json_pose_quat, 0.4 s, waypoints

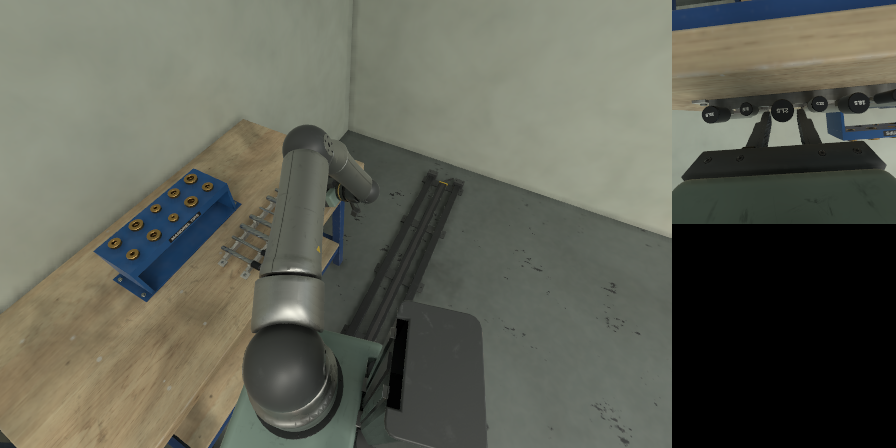R 197 -613 42, 85 -23 -47, 27 96 1, 37. Base. Camera -50 78 826, 14 -58 -80, -97 -24 0
{"arm": {"position": [0.197, -0.613, 0.042], "rotation": [0.512, 0.117, 0.848, -0.067], "gripper": 0.037}, "base": [0.000, 0.000, 0.000]}

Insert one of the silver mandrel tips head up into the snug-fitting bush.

{"arm": {"position": [0.196, -0.614, 0.030], "rotation": [0.512, 0.118, 0.848, -0.068]}}
